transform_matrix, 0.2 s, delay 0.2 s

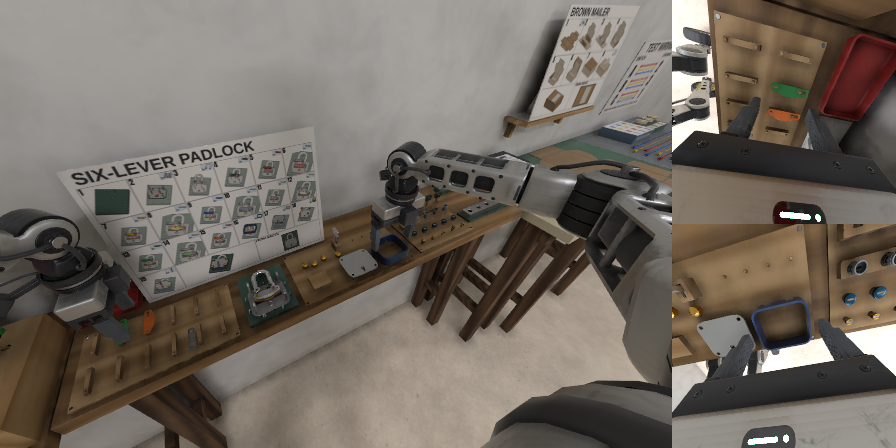R 476 -355 55, 0 0 -100, 6 -100 0, 91. L 504 214 53, 0 0 -100, 100 6 0, 64. Base. Camera 117 -35 485, 70 -32 -64, -42 -91 0
right matrix: 0.998 0.057 0.004 0.476 0.057 -0.998 -0.002 -0.355 0.004 0.002 -1.000 0.055; gripper: 0.091
left matrix: -0.056 0.998 -0.001 0.504 0.998 0.056 -0.004 0.214 -0.004 -0.002 -1.000 0.053; gripper: 0.064
base: 0.000 0.000 0.000

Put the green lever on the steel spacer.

right matrix: 0.998 0.057 0.003 0.476 0.057 -0.998 -0.002 -0.355 0.003 0.003 -1.000 0.055
left matrix: -0.057 0.998 -0.002 0.507 0.998 0.057 0.001 0.233 0.001 -0.002 -1.000 0.043
